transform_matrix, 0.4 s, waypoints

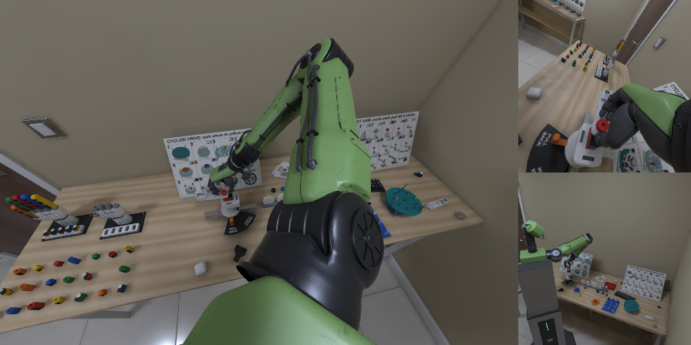R 409 -311 192, -4 7 -100, 86 51 1, 31, tips 14 23 124, 24 70 126, 6 70 125, -10 40 65. Base. Head -58 50. Camera 91 -66 756, 34 -54 -77, -85 -53 0
matrix: -0.504 0.863 -0.036 0.409 0.860 0.506 0.072 -0.311 0.081 0.006 -0.997 0.192; gripper: 0.031; thumb: 0.014 0.023 0.124; index: 0.024 0.070 0.126; middle: 0.006 0.070 0.125; ring: -0.010 0.040 0.065
base: 0.000 0.000 0.000
head: -1.011 0.873

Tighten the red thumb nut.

matrix: -0.866 0.498 0.031 0.408 0.493 0.863 -0.107 -0.310 -0.080 -0.077 -0.994 0.193; gripper: 0.029; thumb: 0.015 0.025 0.124; index: 0.024 0.067 0.126; middle: 0.006 0.068 0.125
